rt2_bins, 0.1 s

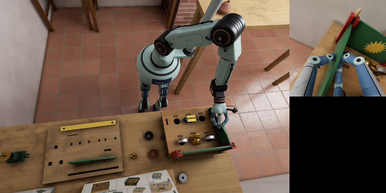R 482 267 958, 83 2 -56, -1 -100 -5, 3, tips 0 -13 145, 6 6 143, -4 6 142. Base. Camera 664 -277 1870, -42 12 -90, 13 99 7

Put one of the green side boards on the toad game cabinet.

0 129 128 126 129 129 128 245 128 128 128 128 128 128 128 128 128 128 128 128
